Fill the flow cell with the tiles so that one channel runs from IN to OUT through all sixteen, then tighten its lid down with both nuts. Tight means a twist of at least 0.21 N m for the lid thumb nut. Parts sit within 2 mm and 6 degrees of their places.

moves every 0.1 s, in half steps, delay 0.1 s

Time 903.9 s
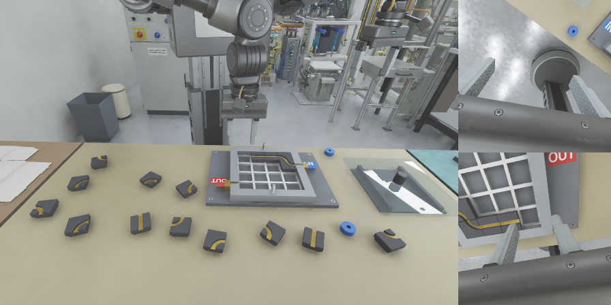C535 R501580380500600500400500494049e450486371 L605544421500600500406500467110e634459472

R373500469501494502500e376486487
R373500470500492500500e378490497
R372500471500492500500
R371500469500494500500
R369500470501494502500
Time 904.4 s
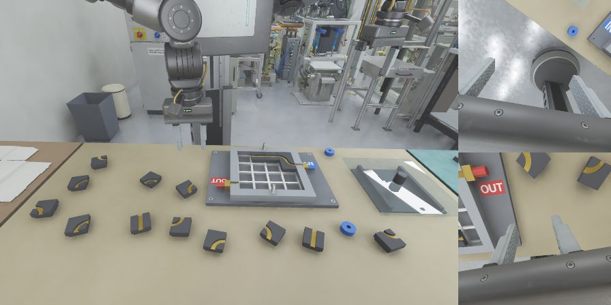C535 R468580372500600500401500488049e417484370 L605544421500600500406500467110e634459472

R371500469501494502500
R373500470501494502500
R373500470500492500500e385500546
R373500470500492500500e390498553
R373500470498494501500e404500555
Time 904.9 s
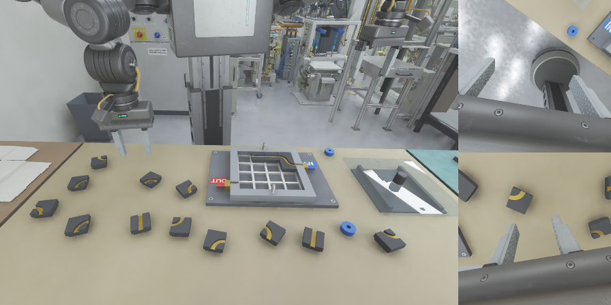C535 R434580364500600500402500481049e385484381 L605544421500600500406500467110e634459472

R373500470499494503500
R383506473500494500500
R396516476500494500500
R425532483498494501500
R451542489499494503500
